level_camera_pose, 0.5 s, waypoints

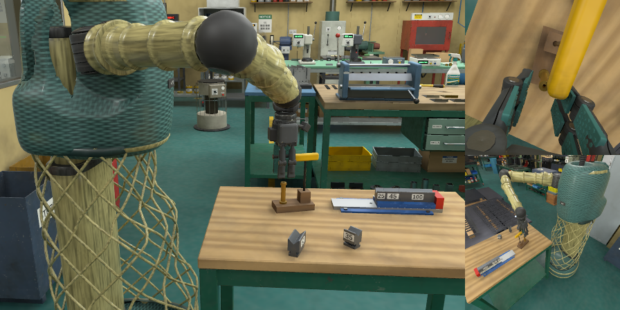R 152 436 1283, 0 100 0, 17 0 -98, 38. Base. Camera 563, 0 29 96, 100 1 0
R538609571500600500517500402038 B500500500

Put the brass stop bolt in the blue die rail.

R538618570500600500517500402038
